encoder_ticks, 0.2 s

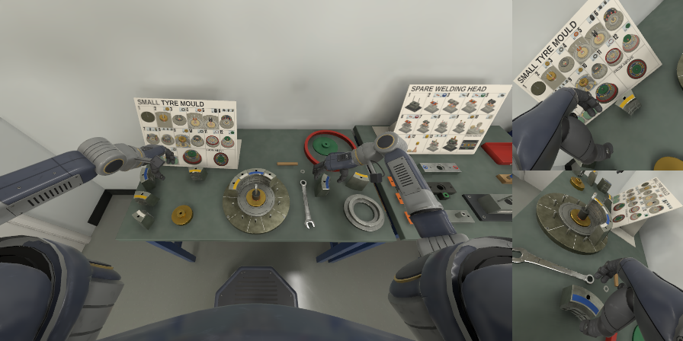R joints 63 50 -71 73 81 -82 -74, 481 -283 99, 0 0 -100, 27 96 0, 74, tips 15 3 124, 24 91 125, 6 91 125, -10 40 66, -22 39 60. L joints 79 88 -109 107 61 -40 34, 471 323 175, 0 1 -100, -99 13 0, 54, tips 15 -12 124, 24 -81 125, 6 -82 125, -10 -40 66, -21 -39 59. Torso joints 705. Base. Head 0 56. Camera 104 1 704, 56 0 -83, 0 -100 0
2767,2614,1243,2881,2975,1114,1203,74,15,3,124,24,91,125,6,91,125,-10,40,66,-22,39,60,2946,3048,808,3264,2741,1594,2438,54,15,-12,124,24,-81,125,6,-82,125,-10,-40,66,-21,-39,59,705,0,0,2048,2049,2682

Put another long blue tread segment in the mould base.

2767,2615,1243,2880,2975,1114,1203,74,15,2,124,24,91,125,6,92,125,-10,40,66,-22,39,60,2966,3064,796,3233,2833,1640,2323,55,16,-11,124,24,-81,125,7,-82,125,-10,-40,65,-21,-39,59,705,0,0,2048,2049,2682
